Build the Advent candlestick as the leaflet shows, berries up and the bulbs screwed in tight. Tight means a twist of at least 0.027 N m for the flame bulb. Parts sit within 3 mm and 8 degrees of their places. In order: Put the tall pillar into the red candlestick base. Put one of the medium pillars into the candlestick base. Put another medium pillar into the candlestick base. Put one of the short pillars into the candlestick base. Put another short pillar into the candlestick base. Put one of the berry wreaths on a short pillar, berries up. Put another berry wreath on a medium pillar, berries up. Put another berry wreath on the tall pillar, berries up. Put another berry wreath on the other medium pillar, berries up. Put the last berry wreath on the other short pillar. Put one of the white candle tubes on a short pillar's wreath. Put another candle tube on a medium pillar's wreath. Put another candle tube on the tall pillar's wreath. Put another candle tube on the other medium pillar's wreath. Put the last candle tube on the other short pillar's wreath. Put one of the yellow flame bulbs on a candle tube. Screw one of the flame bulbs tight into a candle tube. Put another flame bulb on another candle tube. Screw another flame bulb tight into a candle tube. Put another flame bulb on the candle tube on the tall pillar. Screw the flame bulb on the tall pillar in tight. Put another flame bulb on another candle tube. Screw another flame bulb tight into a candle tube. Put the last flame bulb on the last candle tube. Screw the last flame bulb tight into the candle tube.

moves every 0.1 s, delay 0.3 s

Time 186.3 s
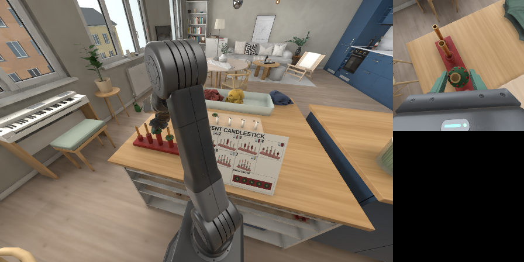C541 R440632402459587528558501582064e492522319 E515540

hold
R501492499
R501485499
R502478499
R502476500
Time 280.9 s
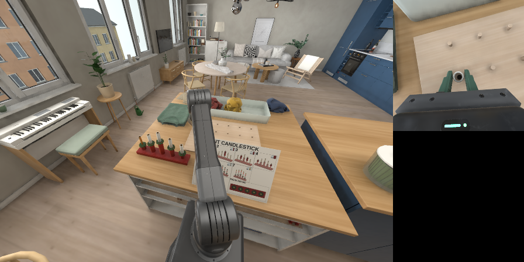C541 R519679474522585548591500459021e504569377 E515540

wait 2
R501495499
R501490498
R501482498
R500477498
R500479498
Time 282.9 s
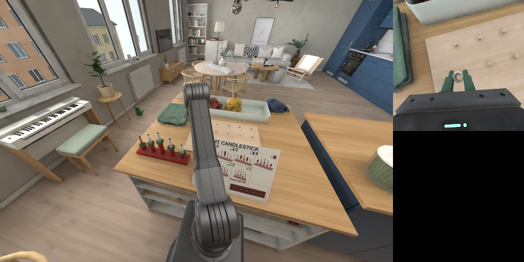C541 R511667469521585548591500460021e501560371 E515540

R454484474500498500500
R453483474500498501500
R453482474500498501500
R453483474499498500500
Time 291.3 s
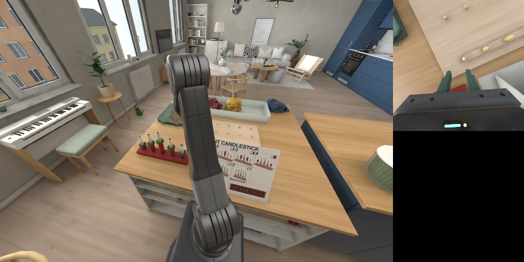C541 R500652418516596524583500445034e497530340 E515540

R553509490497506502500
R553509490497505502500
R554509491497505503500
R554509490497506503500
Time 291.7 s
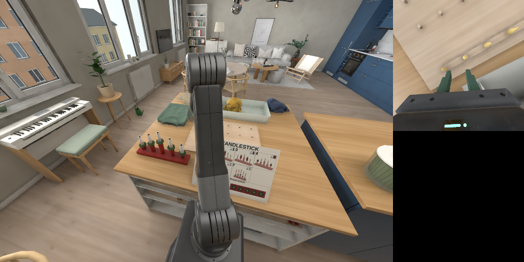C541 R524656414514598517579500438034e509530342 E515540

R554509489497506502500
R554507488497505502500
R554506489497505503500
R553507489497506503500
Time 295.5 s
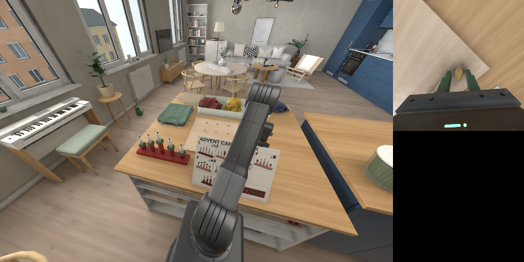C541 R604684401500600499558500418031e560556358 E515540

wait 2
R500495500
R500490500
R500483499
R500478499
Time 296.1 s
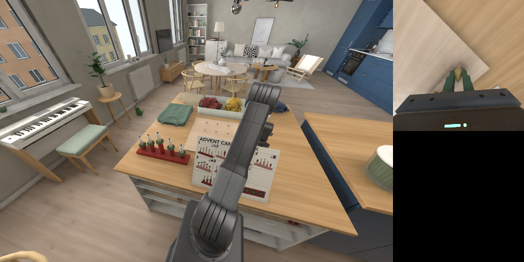C541 R604684401500600499558500418017e560556358 E515540

R499479499
R498485499
R498492499
R499497499
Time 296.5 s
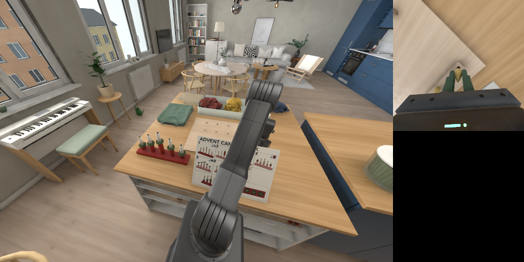C541 R604677401500600500558500418017e559553356 E515540

hold
hold
R494497500501498499500
R488494501501497499500
R478489502500495500500
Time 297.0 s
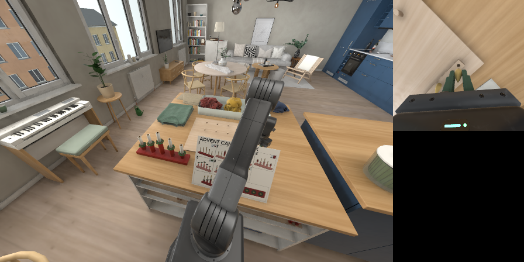C541 R604674401500600499558500418017e558550354 E515540

R469485502500493500500
R459482502500491500500
R452480502500490500500
R448480503500490500500
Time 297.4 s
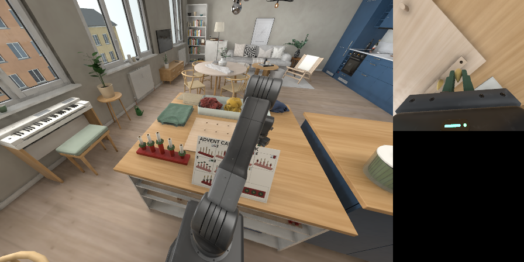C541 R598671402500600500562500422017e552546353 E515540

R447481503500489501500
R448483504500489501500
R449484504500489500500
R449485504499489500500
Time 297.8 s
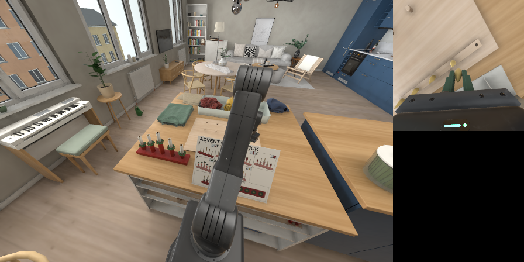C541 R580664403501600500572500430017e542539350 E515540

R449485504500488501500
R449486504500488501500
R449486504500489501500
R449485504500489500500
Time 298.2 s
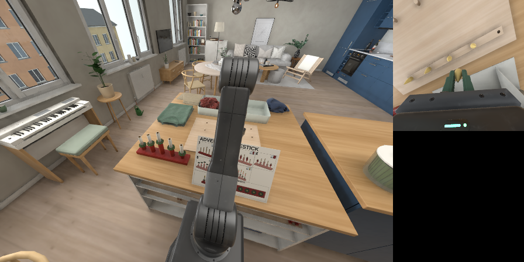C541 R558657405501600500582499443017e529533346 E515540

R450485504500489500500
R449484502500489501500
R448484499500488501500
R448484494500488501500
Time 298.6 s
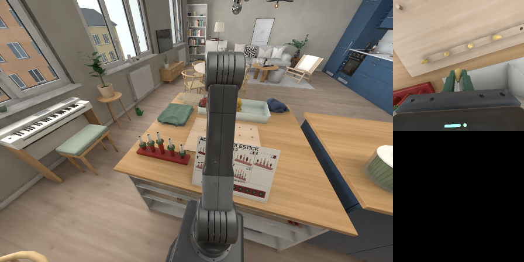C541 R536651407501600500591499459017e518529341 E515540

R448485490500488500500
R450486485500488500500
R451488482500489501500
R455492480500489501500
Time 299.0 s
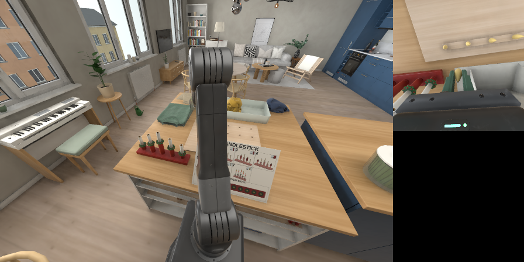C541 R514645406500600500597500475017e509526335 E515540

R459495479500489501500
R465498481500491501500
R470499483500493500500
R478500486499494500500
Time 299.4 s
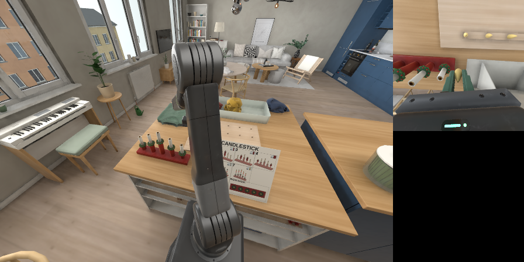C541 R493640399501600500600499492017e501523327 E515540

R485501490500496501500
R493504495500498501500
R498507498
R500505499
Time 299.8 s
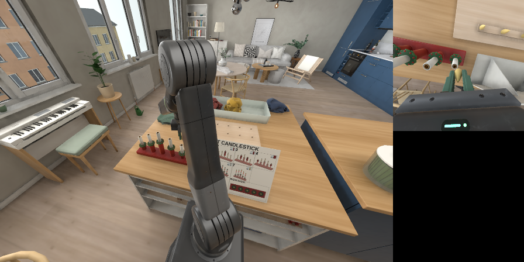C541 R480640392501600500600499504017e497522323 E515540

hold
hold
hold
hold
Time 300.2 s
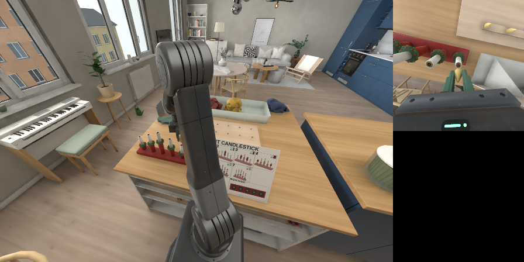C541 R477642391500600500600500506017e495522323 E515540

R502500499
R503500499
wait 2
R501499499
hold
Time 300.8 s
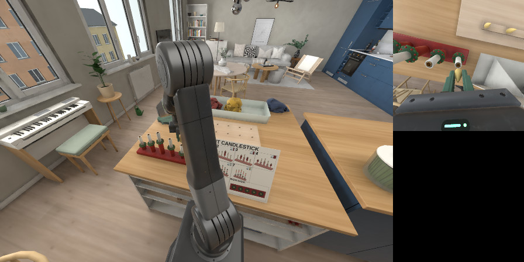C541 R478642391500600500600500506017e496522323 E515540

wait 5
R500509500
R500518502
R500518502
R500511500
R501506499
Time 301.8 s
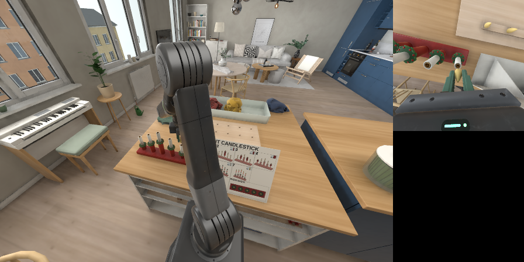C541 R478645391500600500600500506017e495523324 E515540

R501504499
R501503500
hold
hold
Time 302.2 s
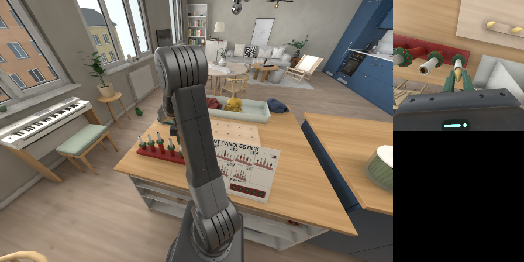C541 R478649392500600500600500506017e493525328 E515540

R501501500500522499500
R501501499500544500500
R501501499500553500500
R501501499500554500500
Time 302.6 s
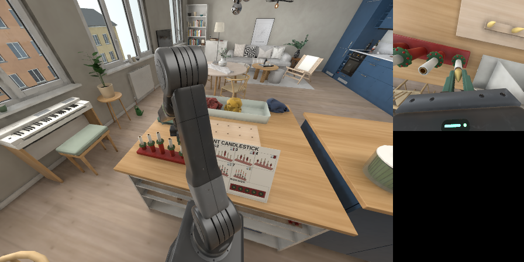C541 R477650392500600500600500502017e493525329 E515540

R502501499500555499500
R502501499500555500500
R502502498500554500500
R502502498499554500500
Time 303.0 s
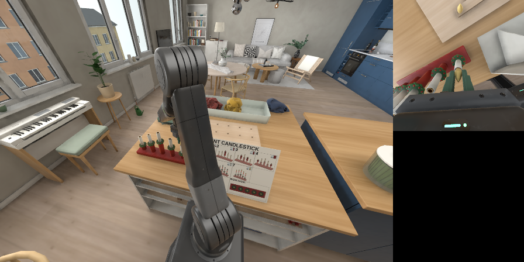C541 R477650392500600500573500432017e493525328 E515540

R503502498499555500500
R503502497499555500500
R503502497499555500500
R503502497499555500500
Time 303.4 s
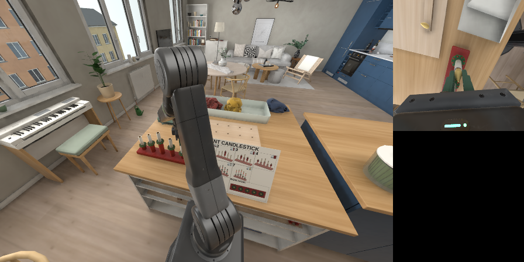C541 R477650392500600500501500400017e493525328 E515540

R502502497499554500500
R502502496499554500500
R502502497499555500500
R501502497499555500500
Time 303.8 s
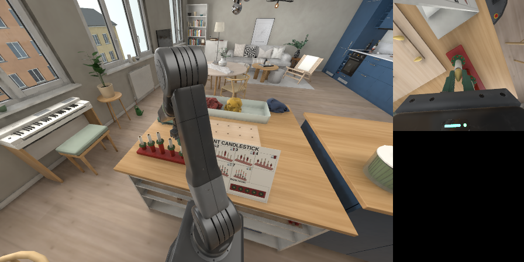C541 R477650392499600501429500430017e493525328 E515540

R501502497499554500500
R501502497499554500500
R501502497499555501500
R500502497499555501500
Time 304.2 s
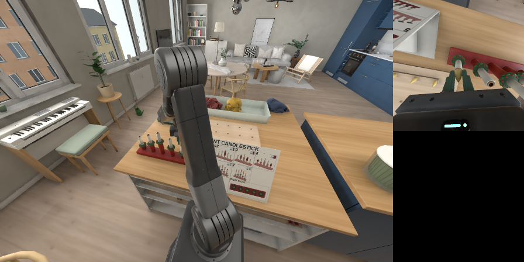C541 R477650392500600501400500503017e493525328 E515540

R500502497499554500500
R500502498499554500500
R500502498500555501500
R499502498500555501500
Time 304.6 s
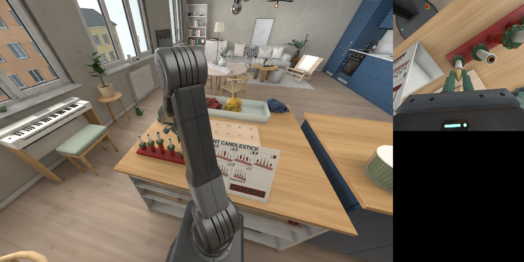C541 R478650392500600501432500574017e493525328 E515540

R499501497500554500500
R499501498500554500500
R499501498500554500500
R499501498500551501515
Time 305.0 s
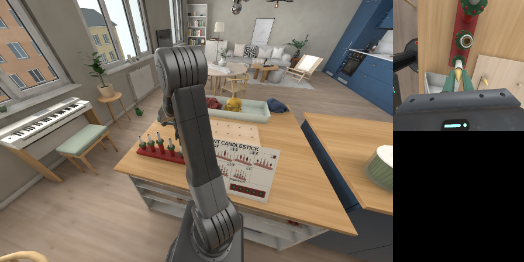C541 R478650392500600500516500599017e493525329 E515540

R499501498500533500507
R499501499500513500500
hold
hold
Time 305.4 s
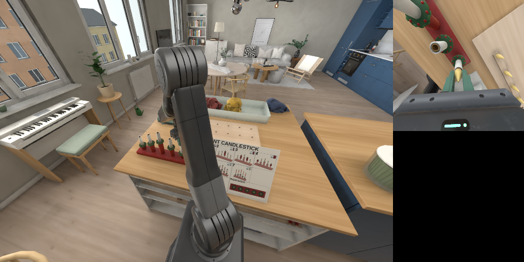C541 R478650392500600500572500569017e493525328 E515540

hold
hold
hold
hold
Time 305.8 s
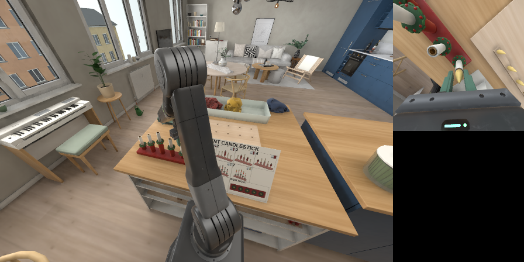C541 R477651392500600500575500566024e493526329 E515540

R501499499500478500500
R501499499500456500500
R501500499500447500500
R501500499500446500500
R500500499500446500500
R500499499500447500500
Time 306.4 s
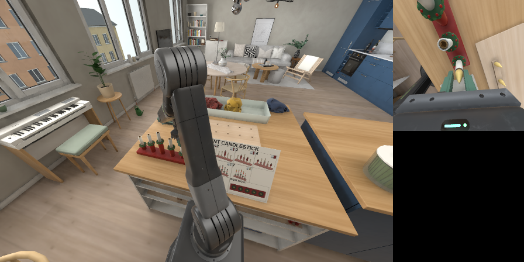C541 R477650391500600500543500591024e493525329 E515540

R501499499500447500500
R501499499500446500500
R501499499500446500500
R501499499500446500500
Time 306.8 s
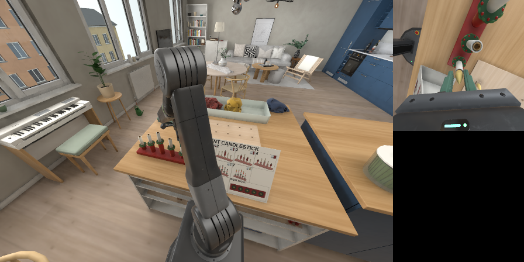C541 R477651391500600500465500594024e492526329 E515540

R501500499499446500500
R501500499499446500500
R501500499500446500500
R501499499500446500500
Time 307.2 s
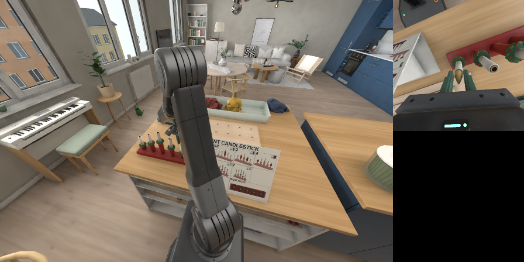C541 R477650392500600500408500539024e493525329 E515540

R501499499500447500500
R501499500500447500500
R501499499500446500500
R501499499500446500500
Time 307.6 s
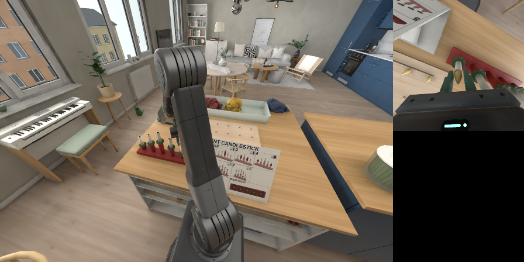C541 R478651392500600500408500461024e492526329 E515540

R501499499500446500500
R501499499500446500500
R501500499500446500500
R501500499500446501500
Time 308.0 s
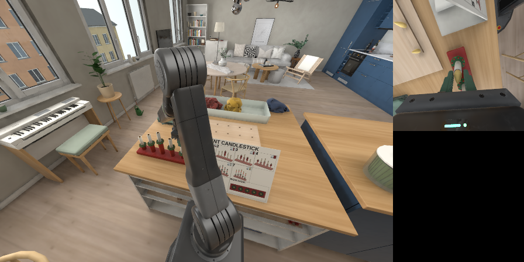C541 R478651392500600500464500407024e493526329 E515540

R501499499500446500500
R501499499500447500500
R500499499500447500500
R501499499500450500491
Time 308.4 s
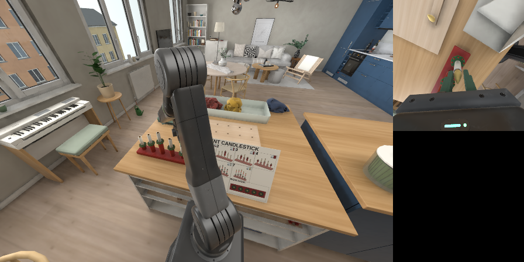C541 R478651392500600500542500409024e493526329 E515540

R501499499500468500500
R501500499500487501500
hold
R501500498500500500500
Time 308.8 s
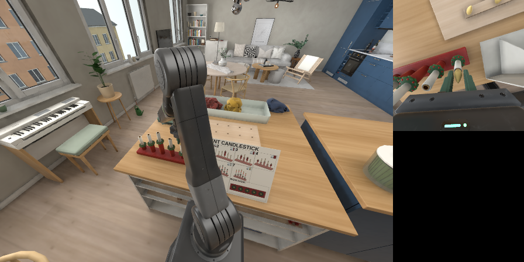C541 R478650392501600500592499461024e493526329 E515540

hold
hold
hold
hold
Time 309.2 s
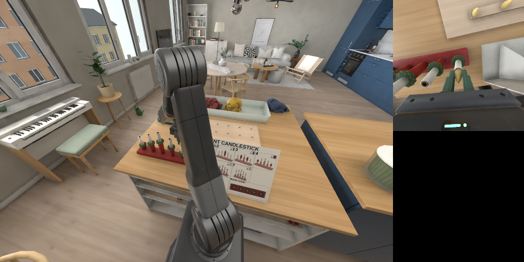C541 R477651392500600500594500466018e493526329 E515540

R501499499500522500500
R501499499500545500500
R501499499500554500500
R501499499500554500500
R501499499500554500500
R502499498500554500500
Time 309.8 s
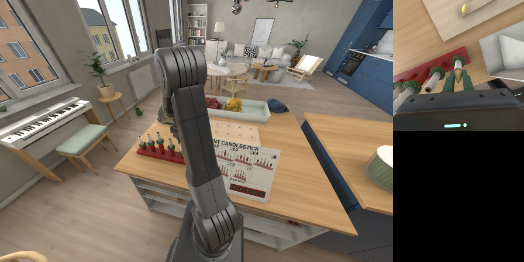C541 R477651392500600500579500438017e493526329 E515540

R502499498500553500500
R502499498500553500500
R502499498499554500500
R502499498499554500500
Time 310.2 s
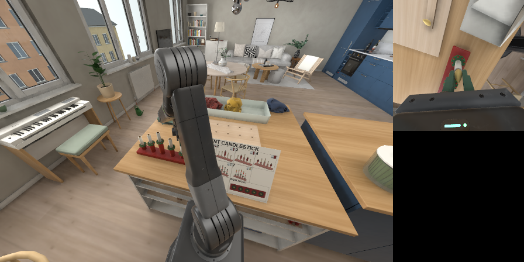C541 R477651392500600500510500400017e493526329 E515540

R502500498499554499500
R502500497500554499500
R501500497500554500500
R501500497500553500500
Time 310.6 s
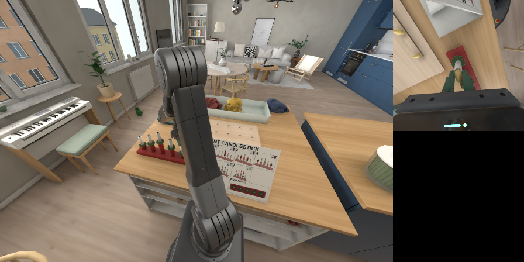C541 R478651392499600500428500430018e493526329 E515540

R501500498499553500500
R501500498499554500500
R501500499500554500500
R501500499500554500500
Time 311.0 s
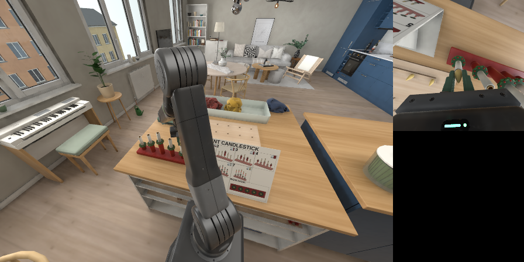C541 R478651392500600501400500493017e493526329 E515540

R501500498500554500500
R500500498500554500500
R500500498500554500500
R500499499500553500500
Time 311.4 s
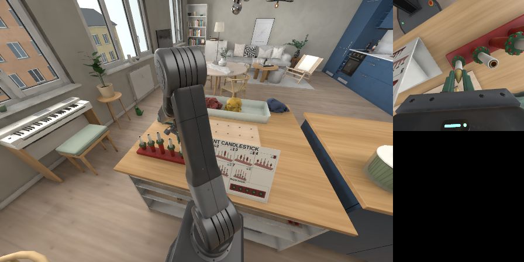C541 R478651392500600500426500567017e493526329 E515540

R500499498500553501500
R500499498500554501500
R500499498500554500500
R500499499500550500507
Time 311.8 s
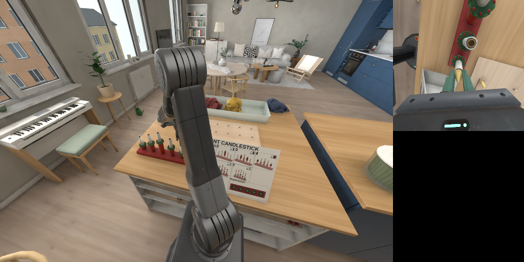C541 R478651392501600500496500600017e492526329 E515540

R500499499500532500500
R500499499500513500500
hold
hold
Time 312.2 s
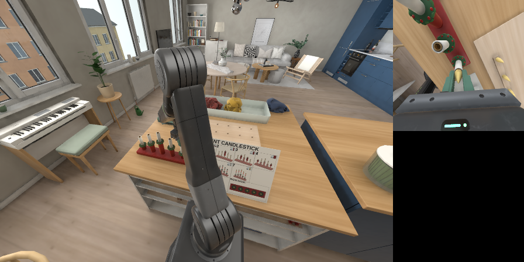C541 R478651392500600500568500574017e493526329 E515540

hold
hold
hold
R501500499500478500500
R501499499500455500500
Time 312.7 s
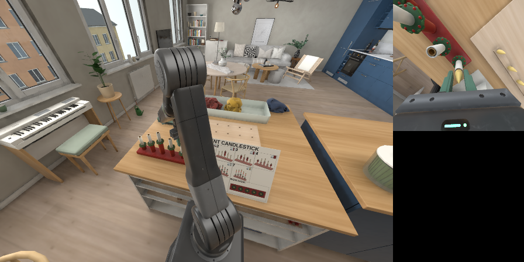C541 R477651392500600500576500565024e492526329 E515540

R501499499500446500500
R500499499500446501500
R500500499500446501500
R501500499500447500500
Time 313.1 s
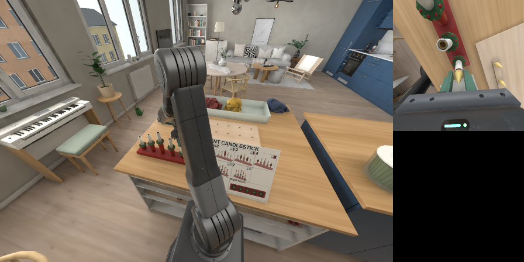C541 R477651392501600500542500591024e492526329 E515540

R502500499500447500500
R501499499500446500500
R501499499500446500500
R501499499500446500500
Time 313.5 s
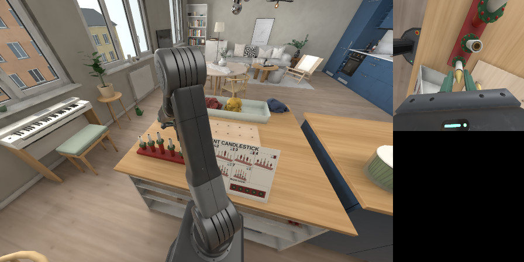C541 R477651392500600500464500593024e492526329 E515540

R501499499500446500500
R500499499500446500500
R500499499500446500500
R501500499500446500500
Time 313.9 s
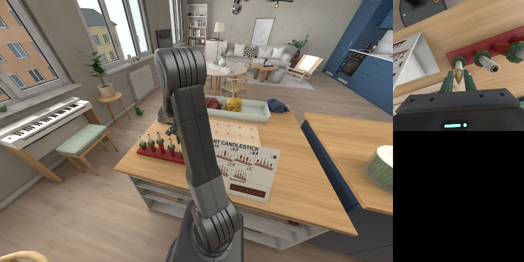C541 R478651392500600500408500539024e492526329 E515540

R502500498500447500500
R501499498500447500500
R501499499500446500500
R501499499500446500500
